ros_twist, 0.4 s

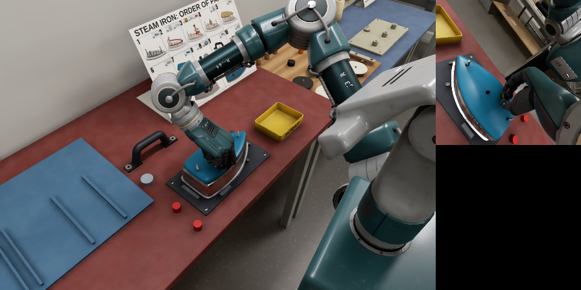R 406 -130 94, 0 0 -100, -97 -26 0, 16, tips 15 30 124, 24 61 125, 6 61 125, -10 41 64, -21 40 58. Base. Camera 113 308 707, 38 -57 -72, -83 -56 0

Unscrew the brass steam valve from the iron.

twist: {linear: {x: -0.001, y: 0.001, z: 0.001}, angular: {x: 0.01, y: 0.00, z: 0.43}}
gripper: {position: 0.001}
thumb: {thumb_x: 0.000, thumb_y: 0.000, thumb_z: 0.000}
index: {index_x: -0.001, index_y: -0.003, index_z: -0.001}
middle: {middle_x: 0.000, middle_y: -0.003, middle_z: -0.001}
ring: {ring_x: 0.000, ring_y: 0.000, ring_z: -0.007}
little: {little_x: 0.001, little_y: 0.000, little_z: -0.005}
cmd_vel: {linear: {x: 0.000, y: 0.000}, angular: {z: 0.000}}
